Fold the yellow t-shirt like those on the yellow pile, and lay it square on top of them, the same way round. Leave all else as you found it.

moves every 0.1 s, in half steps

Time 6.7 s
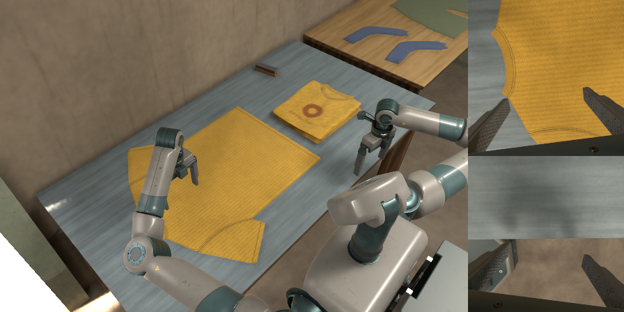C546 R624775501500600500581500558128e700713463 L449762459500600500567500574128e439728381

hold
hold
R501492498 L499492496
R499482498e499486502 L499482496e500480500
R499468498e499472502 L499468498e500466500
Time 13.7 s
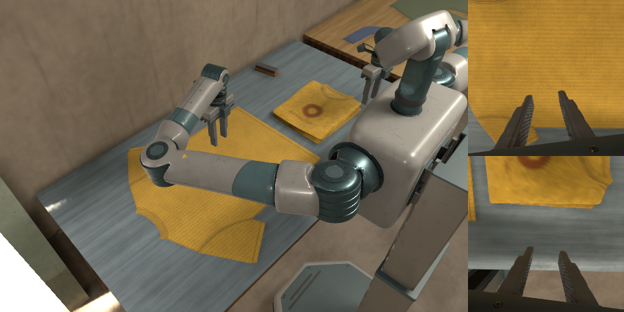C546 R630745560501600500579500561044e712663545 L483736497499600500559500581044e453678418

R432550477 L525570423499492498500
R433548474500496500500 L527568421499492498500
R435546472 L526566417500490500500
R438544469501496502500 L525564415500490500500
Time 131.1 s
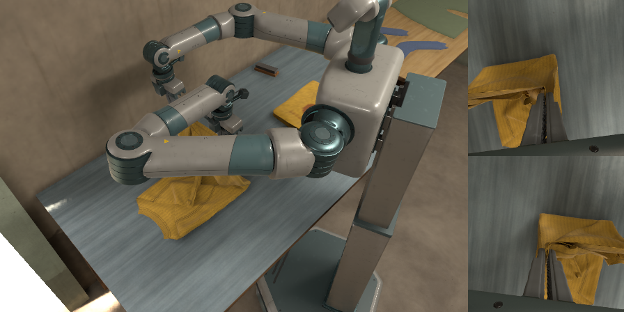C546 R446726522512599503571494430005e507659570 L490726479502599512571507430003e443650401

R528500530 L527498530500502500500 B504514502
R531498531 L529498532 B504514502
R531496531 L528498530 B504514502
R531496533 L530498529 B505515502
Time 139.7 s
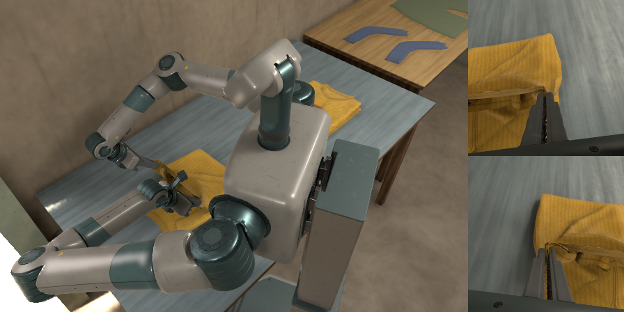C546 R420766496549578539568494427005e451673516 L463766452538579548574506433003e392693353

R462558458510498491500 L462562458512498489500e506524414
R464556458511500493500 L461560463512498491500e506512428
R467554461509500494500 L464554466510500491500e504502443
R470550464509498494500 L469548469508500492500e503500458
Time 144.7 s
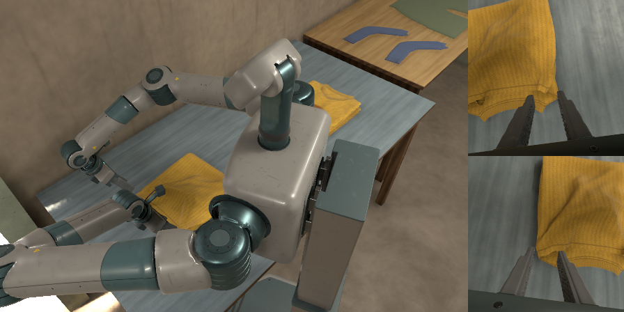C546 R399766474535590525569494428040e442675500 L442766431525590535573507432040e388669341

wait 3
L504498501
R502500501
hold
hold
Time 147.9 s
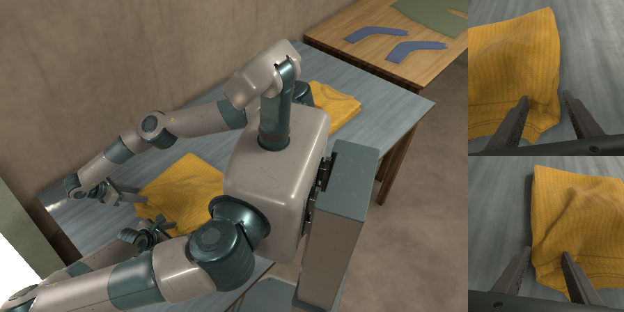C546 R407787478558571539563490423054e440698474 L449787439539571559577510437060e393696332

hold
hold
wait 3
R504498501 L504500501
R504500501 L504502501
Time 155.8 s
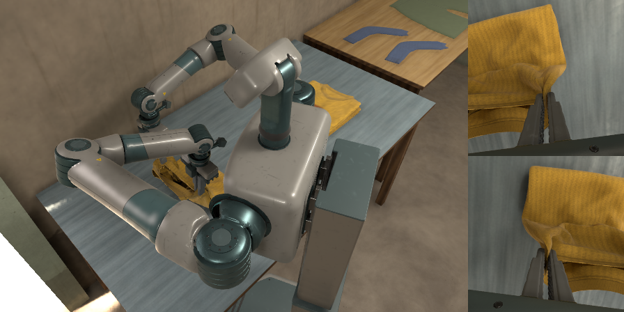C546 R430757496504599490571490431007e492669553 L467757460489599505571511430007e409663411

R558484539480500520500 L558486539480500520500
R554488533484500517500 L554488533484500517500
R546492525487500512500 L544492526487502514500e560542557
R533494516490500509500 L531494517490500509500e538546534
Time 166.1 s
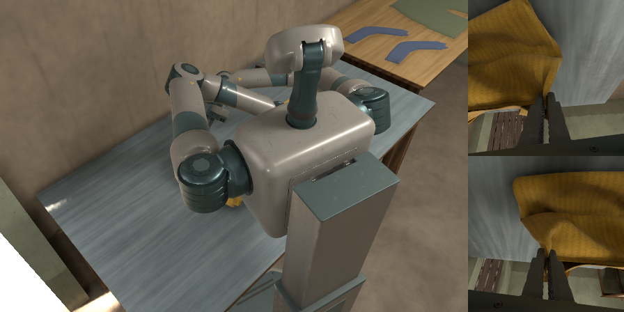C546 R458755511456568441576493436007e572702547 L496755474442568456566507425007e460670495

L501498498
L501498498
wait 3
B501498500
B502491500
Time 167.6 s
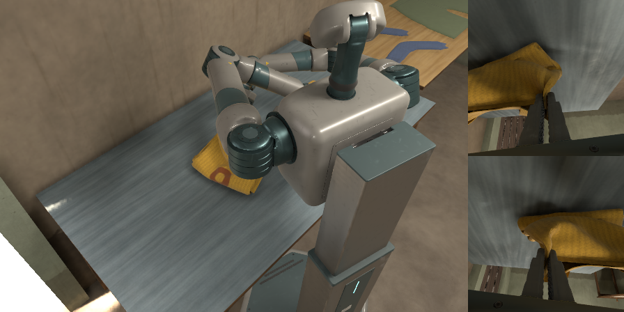C546 R487755537457568441577493436007e598702572 L525755501442568455566507425007e488670519

B515433501
B516433501
B515434501
B515436500
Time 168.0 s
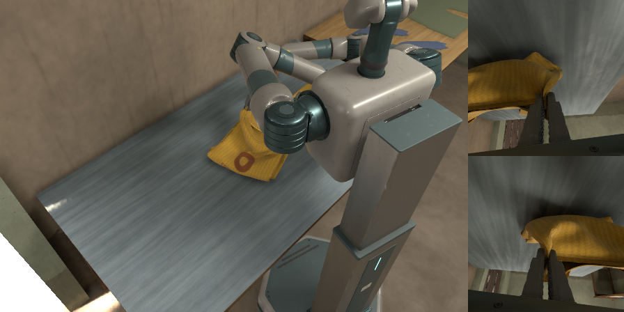C546 R509755557457568440577493436007e620702592 L547755521442567455566507425007e509670539

B514440500
B512445501
B511452501
B509459501
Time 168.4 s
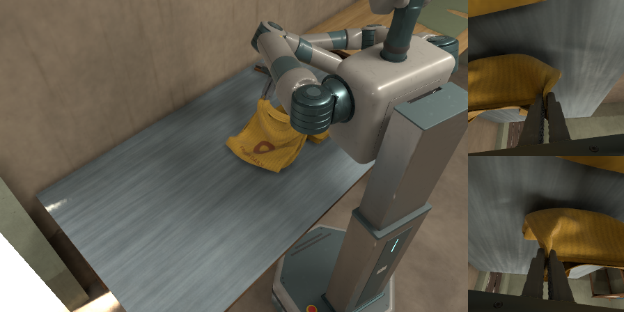C546 R526755573457568440577493436007e638702608 L564755537442567455566507425007e527670555

B507468500
B505477500
B504486500
hold
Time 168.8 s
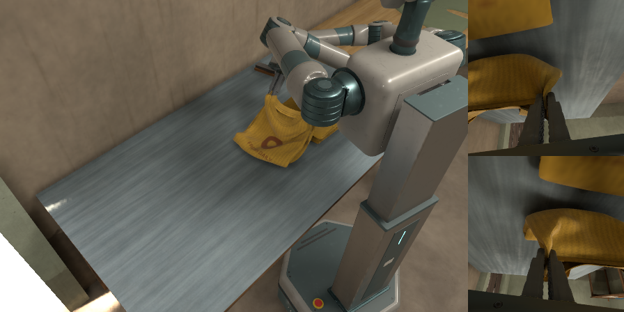C546 R533755579457568440577493437007e646702616 L571755543442567455566507425007e535670563

hold
hold
hold
hold
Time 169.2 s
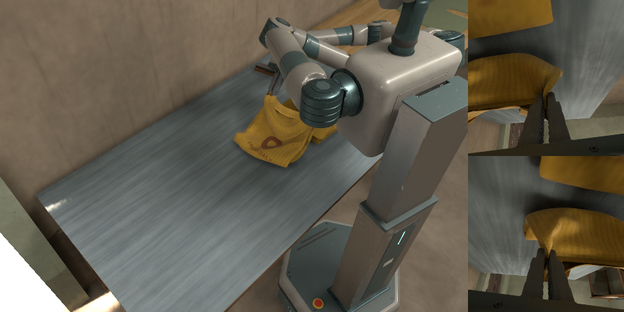C546 R532755578457568440577493437007e646702616 L570755542442568455566507426007e535670563

hold
hold
hold
R499498496
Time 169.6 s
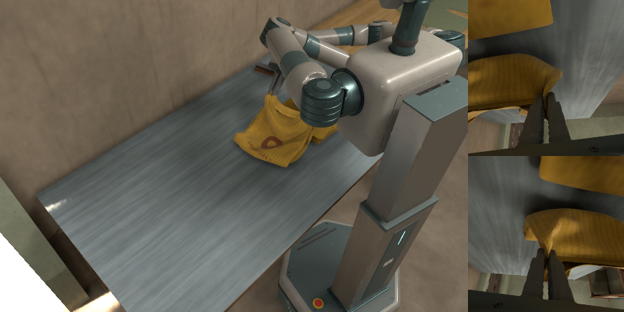C546 R532755579457568440577493436007e646702616 L571755542442568455566507425007e536670563

hold
hold
R502506501 L502504499
R505514505 L504512501
R510526508499500502500 L509524504499500502500
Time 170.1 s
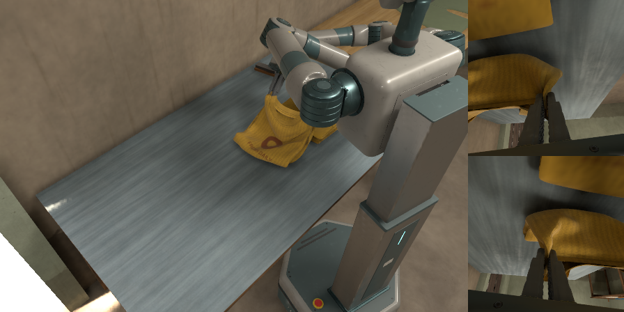C546 R533756579457568440577493436007e646703616 L571756543442568455566507425007e536670563

R513532509497500503500 L512534507
R513540511497502503500 L515544509497502503500
R516544512497502503500 L515548510
R514544513 L515548509497502503500
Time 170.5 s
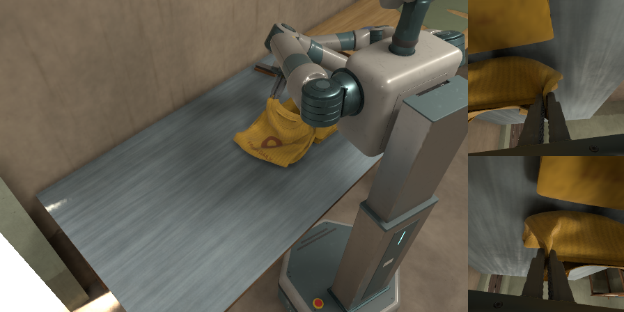C546 R535762581456566439577493436007e649707614 L573763545440566454566507425007e541677563

R513542511499500502500 L512542507
R511534510499500502500 L510534506
R510526506 L508524506500502500500
R505514503 L505514503
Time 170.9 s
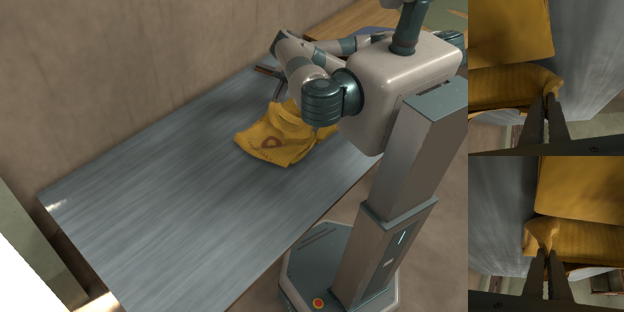C546 R537769584455564438577493436007e651711612 L575769546439564453565507425007e545682563

hold
R499500498 L499500498500500500500
hold
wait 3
R499498498 L499498496
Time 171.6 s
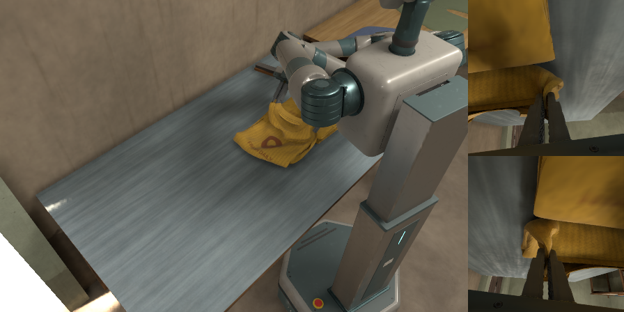C546 R538770584454564438577493436007e651712612 L576770547439564453565507424007e546683563

B501497500
B503489500
B506476500
B510462500
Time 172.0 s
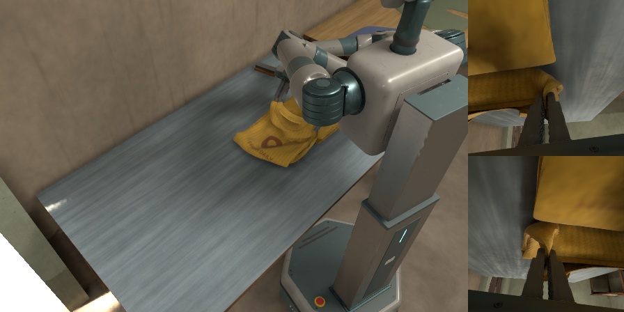C546 R540770587455565439577493436007e655712616 L578770549439565453565507424007e549683566

B513451500
B515445500
B515442500
B515443500
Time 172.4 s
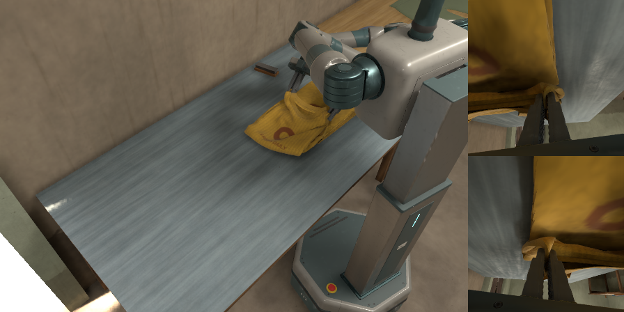C546 R558770604454564438577493436007e671712632 L596770567439564453565507424007e566683583

R498498494500500500500 B514448500
B512455500
R497498495 B509465500
B506478500
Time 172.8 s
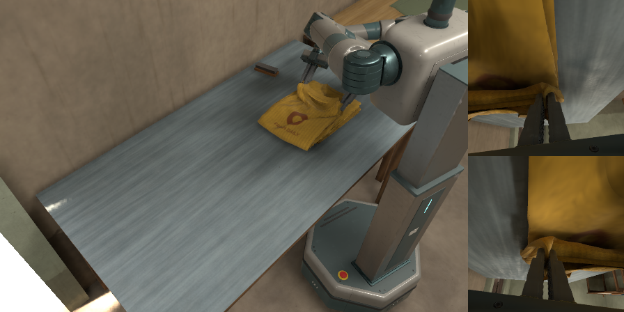C546 R573770619454564438577493436007e686712647 L611770581439564453565507424007e580683597

hold
hold
hold
hold
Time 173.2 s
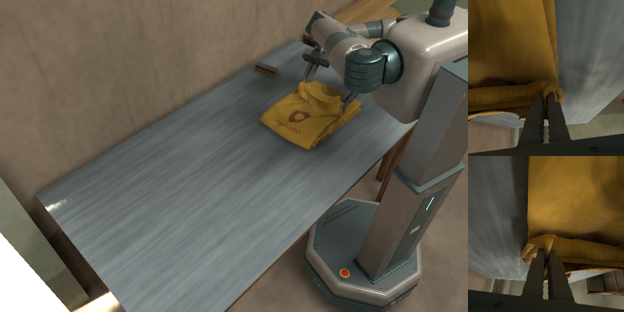C546 R573770619455564438577493436007e687712648 L611770582439564453565507424007e582683599

hold
hold
hold
hold
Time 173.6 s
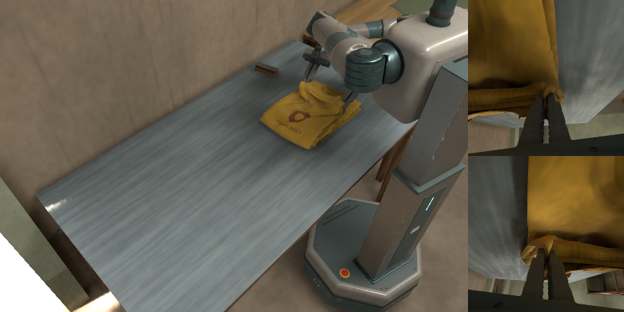C546 R574770620454564438577493436007e688712648 L612770583439564453565507424007e582683599

hold
R499498498
hold
hold
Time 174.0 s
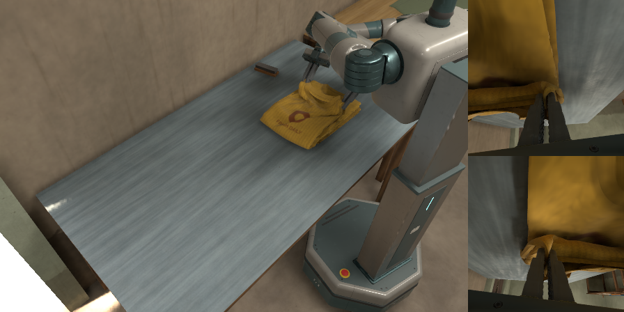C546 R574770620454564438577493436007e688712648 L612770582439564453565507424007e582683599

B501496500
B505484500
B509470500
B512462500
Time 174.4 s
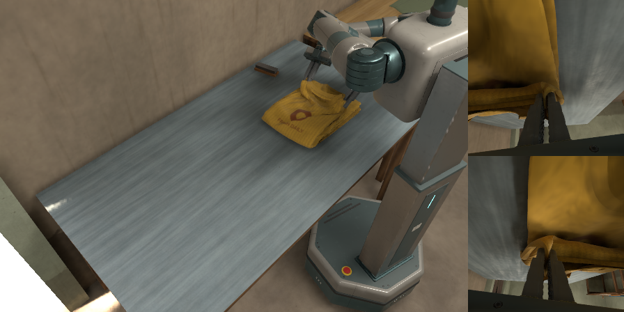C546 R578770624455565438577493436007e692712653 L615770586439565453565507424007e587683604

B511465499
B507478499
hold
hold
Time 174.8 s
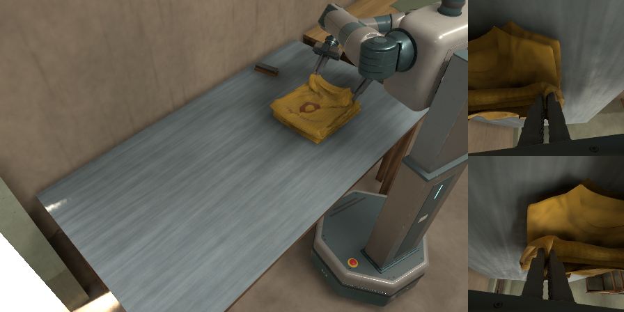C546 R588770634454563438577493436007e700712661 L625770596439563453565507424007e594683612

hold
hold
hold
hold
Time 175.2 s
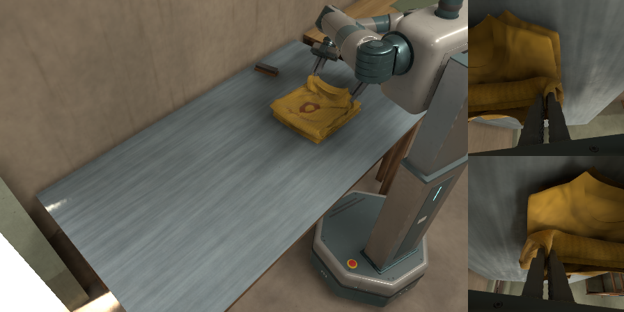C546 R586770632454564438577493436007e699712660 L623770594439564453565507424007e594683611

hold
hold
hold
R499498496
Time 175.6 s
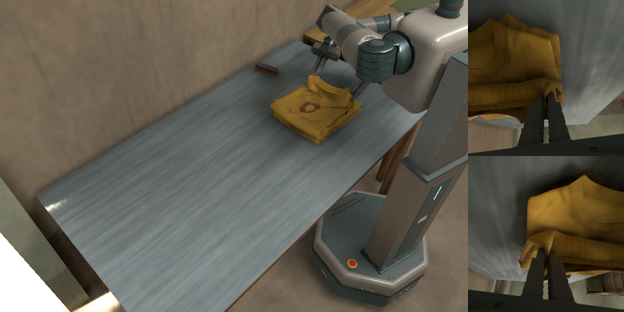C546 R586770632454564438577493436007e699712660 L624770595439564453565507424007e594683611

hold
hold
hold
hold
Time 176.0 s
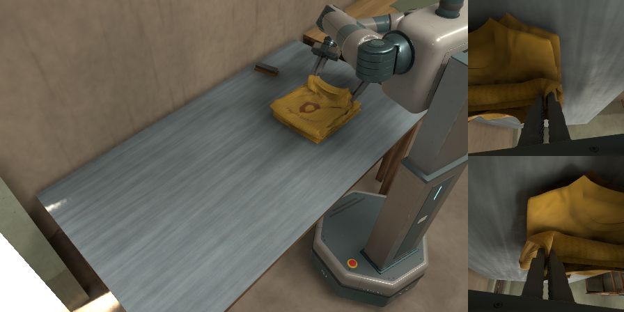C546 R586770632454564438577493436007e699712660 L624770595439564453565507424007e594683611

R499500496 L499502498
R499504498 L502506499
R502510501499500502500 L504510501498500501500
R503514503 L506514500499500502500
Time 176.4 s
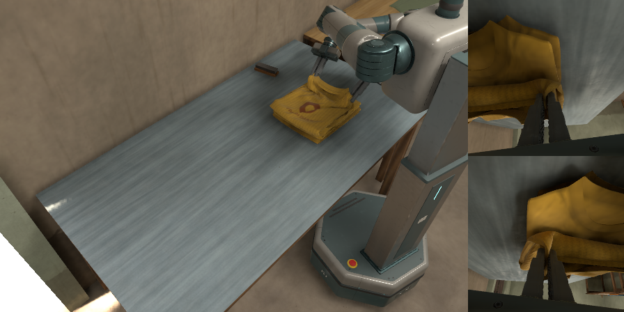C546 R586771633454564438577493436007e699712660 L624771595439564453565506424007e594684611

R505520505499500502500 L508518500499500502500
R503520505499500502500 L510520499499500502500
R503522505 L508520500
R502520506499500502500 L508518500498500501500
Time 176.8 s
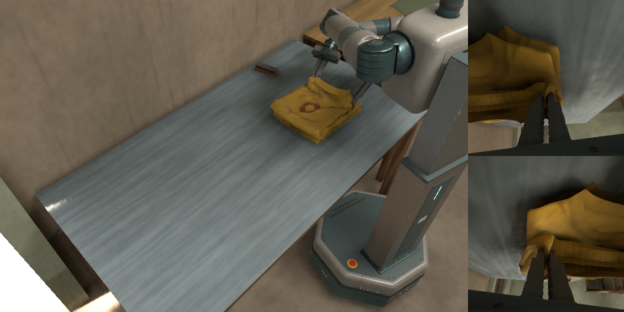C546 R587775634453562437577493436007e700715659 L626775596438562452565507424007e598687611

R502516506 L506516500498500501500
R502512506 L506512500
hold
hold
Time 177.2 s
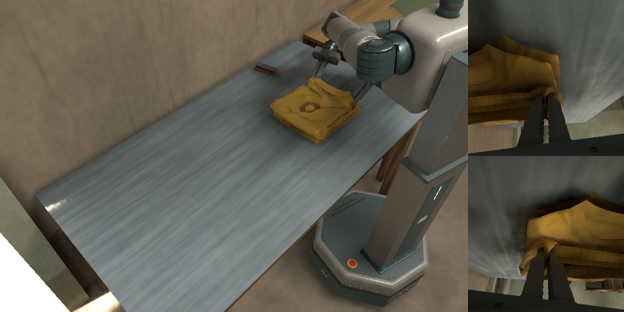C546 R587777635453561437577494437007e700716658 L627777596438561451565506424007e600690610

hold
hold
L499500498
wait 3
R501500504 L502498501502500499500
R504498507503502497500 L506498507503500497500
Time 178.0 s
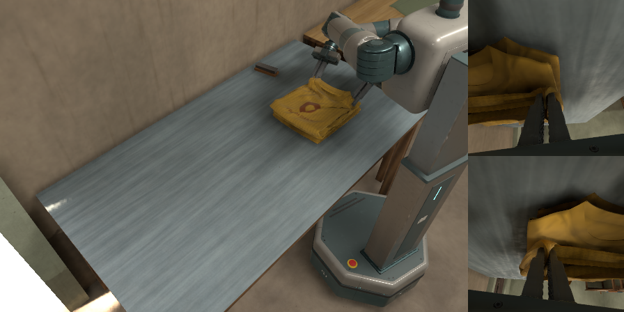C546 R588777635453561436577493437007e700716658 L627777596438562452565506424007e600690610

R505498511505502497500 L507496511505498497500
R505496511505502497500 L507496513505498495500
R507496511505500497500 L507496513505500495500
R507496511505500495500 L509498512505500495500
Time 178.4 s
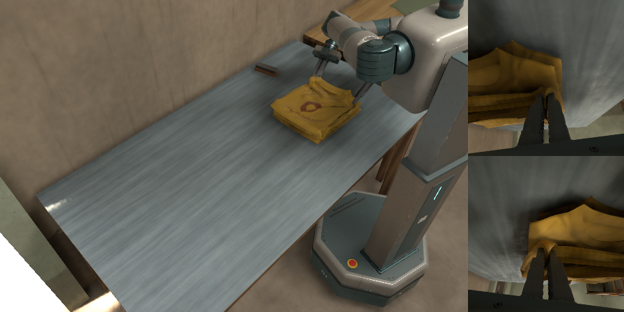C546 R589777637454564438577493436007e700715659 L628777599439564453565507425007e600689610

hold
hold
hold
hold
R495498505504500499525 L506498492502500499525
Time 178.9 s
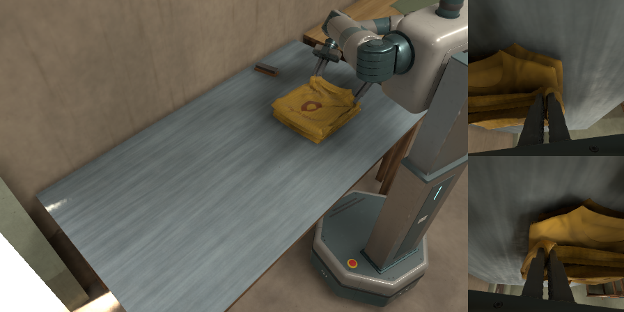C546 R589776638455565439576493436007e700714659 L629777600440565454566507425007e600688611

R493498512505500497500 L513498488503500497500
R491498521507500496500 L523498486505500495500
R493496527507500494500 L527498487505500495500
R499494535508500492500 L536496495506500492500
